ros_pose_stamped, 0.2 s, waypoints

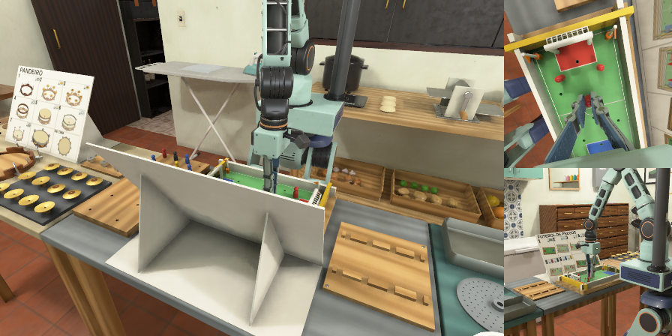R 390 69 874, 1 1 -100, 100 -1 1, 13. Base. Camera 960 275 1296, -79 -36 -50, -42 91 1
pose: {position: {x: 0.3897, y: 0.0695, z: 0.8744}, orientation: {x: 0.710, y: 0.704, z: 0.004, w: 0.000}}
gripper: {position: 0.0128}
base: {forward: 0.0000, left: 0.0000, turn_left: 0.000}

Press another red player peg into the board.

pose: {position: {x: 0.3888, y: 0.0706, z: 0.8674}, orientation: {x: 0.710, y: 0.704, z: 0.003, w: -0.001}}
gripper: {position: 0.0000}
base: {forward: -0.0001, left: 0.0002, turn_left: 0.000}
